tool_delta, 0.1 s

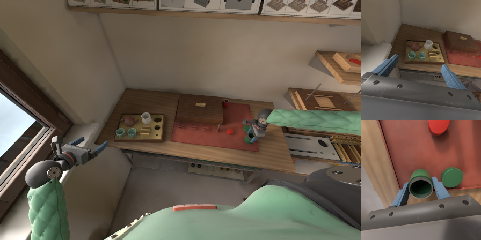R 460 813 489, 0 100 0, 1 0 100, 57. L -398 581 322, 19 50 84, 98 0 -22, 110. Base. Head -13 52. Camera 867, 0 79 61, 100 0 0

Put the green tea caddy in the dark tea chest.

R500500495500500500495 L500500500500500500500 E501500
